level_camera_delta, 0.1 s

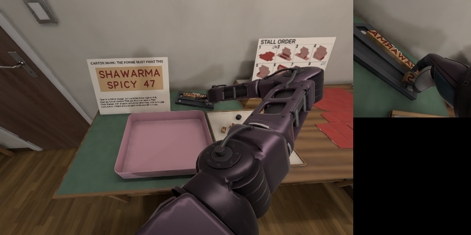R 189 483 557, 5 98 22, 21 -22 95, 14, tips 13 20 104, 14 56 105, 6 38 53, -8 36 47, -18 35 43. Base. Head -49 49. Camera 523, 0 75 66, 100 0 0

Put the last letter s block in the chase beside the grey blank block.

R500502497498500501486t502518495i502483495m500500500r500499500l500500500 B500500500 E501500
